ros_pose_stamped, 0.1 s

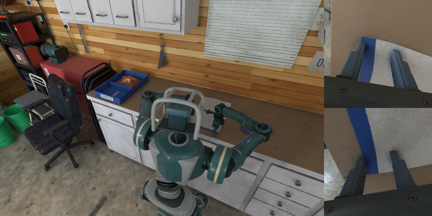R 479 -97 14, 0 1 -100, 100 2 0, 37. L 478 122 14, 0 -3 -100, 100 4 0, 40. Base. Camera -495 -241 984, 66 41 -63, 49 -87 -5
right_pose: {position: {x: 0.4789, y: -0.0971, z: 0.0135}, orientation: {x: -0.701, y: -0.713, z: -0.003, w: 0.001}}
right_gripper: {position: 0.0370}
left_pose: {position: {x: 0.4784, y: 0.1218, z: 0.0137}, orientation: {x: 0.692, y: 0.722, z: -0.009, w: 0.011}}
left_gripper: {position: 0.0396}
base: {forward: 0.0000, left: 0.0000, turn_left: 0.000}

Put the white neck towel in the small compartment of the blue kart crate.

right_pose: {position: {x: 0.4791, y: -0.0972, z: 0.0097}, orientation: {x: -0.701, y: -0.713, z: -0.002, w: 0.001}}
right_gripper: {position: 0.0319}
left_pose: {position: {x: 0.4784, y: 0.1219, z: 0.0088}, orientation: {x: 0.692, y: 0.722, z: -0.011, w: 0.009}}
left_gripper: {position: 0.0320}
base: {forward: 0.0000, left: 0.0001, turn_left: 0.000}
